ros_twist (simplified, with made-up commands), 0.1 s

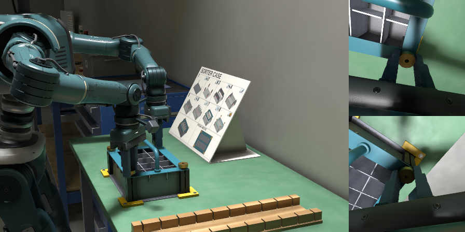R 307 -316 90, 0 0 -100, -54 -84 0, 25. L 411 -54 91, 0 0 -100, -21 98 0, 25. Base. Camera 246 -1567 529, 14 96 -23, 99 -15 -3

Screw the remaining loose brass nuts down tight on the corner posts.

right_twist: {linear: {x: 0.000, y: 0.000, z: 0.000}, angular: {x: 0.00, y: 0.00, z: -1.91}}
right_gripper: {position: 0.000}
left_twist: {linear: {x: 0.000, y: 0.000, z: 0.000}, angular: {x: 0.00, y: 0.00, z: -1.97}}
left_gripper: {position: 0.000}
cmd_vel: {linear: {x: 0.000, y: 0.000}, angular: {z: 0.00}}
